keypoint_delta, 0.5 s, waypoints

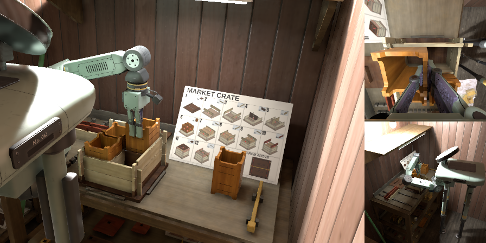R -123 468 943, 0 100 0, -35 0 -94, 7. Base. Camera 663, 2 41 91, 100 -6 0

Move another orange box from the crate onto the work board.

R500414493498499494503500508 B500500500
